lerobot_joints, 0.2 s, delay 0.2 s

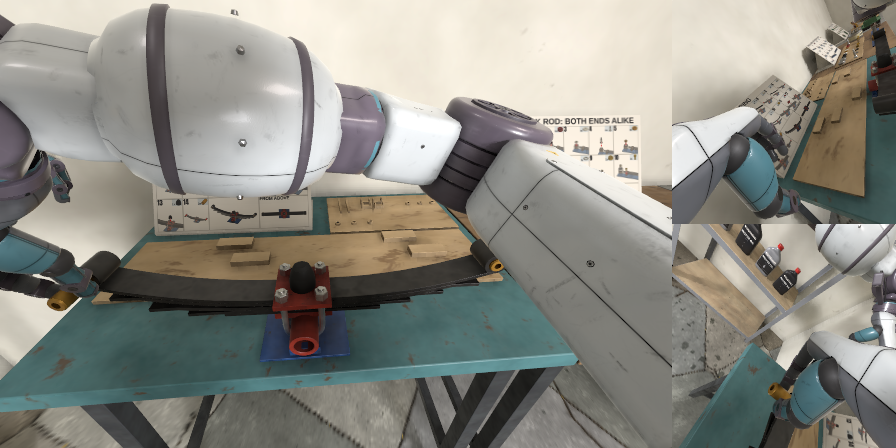R joints 134 3 -77 109 75 -76 17, 532 314 153, 31 -11 -95, 9 99 -9, 5, tips 21 40 153, 24 75 155, 9 56 79. L joints -20 97 70 94 129 -62 -43, 711 493 185, 17 -20 -97, -63 73 -26, 57, tips 21 -19 153, 30 -97 155, 6 -96 155. Torso joints 266. Base. Head -4 31. Camera 272 -6 388, 85 -6 -52, -7 -100 0
{"right_j1.pos": 134.4, "right_j2.pos": 2.8, "right_j3.pos": -76.8, "right_j4.pos": 109.1, "right_j5.pos": 74.8, "right_j6.pos": -76.1, "right_j7.pos": 17.2, "right_grip.pos": 4, "right_thumb_x.pos": 21.4, "right_thumb_y.pos": 39.9, "right_thumb_z.pos": 153.3, "right_index_x.pos": 23.9, "right_index_y.pos": 74.6, "right_index_z.pos": 155.2, "right_middle_x.pos": 9.1, "right_middle_y.pos": 56.2, "right_middle_z.pos": 78.8, "left_j1.pos": -19.6, "left_j2.pos": 97.5, "left_j3.pos": 70.1, "left_j4.pos": 93.6, "left_j5.pos": 128.7, "left_j6.pos": -62.4, "left_j7.pos": -43.1, "left_grip.pos": 48, "left_thumb_x.pos": 21.3, "left_thumb_y.pos": -19.0, "left_thumb_z.pos": 152.9, "left_index_x.pos": 29.9, "left_index_y.pos": -96.7, "left_index_z.pos": 154.8, "left_middle_x.pos": 5.8, "left_middle_y.pos": -96.1, "left_middle_z.pos": 154.7, "t1.pos": 266.2, "forward.pos": 0.0, "left.pos": 0.0, "turn_left.pos": 0.0, "pan.pos": -4.0, "tilt.pos": 31.0}

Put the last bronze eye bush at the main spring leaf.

{"right_j1.pos": 134.3, "right_j2.pos": 2.9, "right_j3.pos": -76.9, "right_j4.pos": 108.9, "right_j5.pos": 74.8, "right_j6.pos": -76.0, "right_j7.pos": 16.9, "right_grip.pos": 0, "right_thumb_x.pos": 24.5, "right_thumb_y.pos": 57.8, "right_thumb_z.pos": 147.6, "right_index_x.pos": 26.8, "right_index_y.pos": 56.4, "right_index_z.pos": 149.0, "right_middle_x.pos": 9.1, "right_middle_y.pos": 56.3, "right_middle_z.pos": 78.9, "left_j1.pos": -19.6, "left_j2.pos": 97.5, "left_j3.pos": 70.1, "left_j4.pos": 93.6, "left_j5.pos": 128.7, "left_j6.pos": -62.4, "left_j7.pos": -43.1, "left_grip.pos": 48, "left_thumb_x.pos": 21.3, "left_thumb_y.pos": -19.3, "left_thumb_z.pos": 152.8, "left_index_x.pos": 29.8, "left_index_y.pos": -96.6, "left_index_z.pos": 154.8, "left_middle_x.pos": 5.8, "left_middle_y.pos": -96.0, "left_middle_z.pos": 154.7, "t1.pos": 266.3, "forward.pos": 0.0, "left.pos": 0.1, "turn_left.pos": 0.0, "pan.pos": -4.0, "tilt.pos": 31.0}
